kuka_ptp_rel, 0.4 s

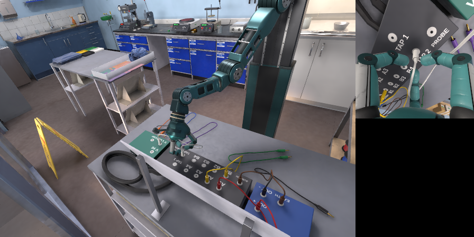R joints 19 41 54 19 -59 154, 637 -147 914, 0 5 -100, -100 -6 0, 24, tips 0 -21 136, 18 10 136, -17 10 136. Torso joints 759. Base. Camera 1043 224 1503, -59 -54 -60, -59 79 -12

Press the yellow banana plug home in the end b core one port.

PTP_REL {A1 -1.33, A2 -0.61, A3 10.37, A4 -0.83, A5 -9.41, A6 1.33}
GRIP(24.2)
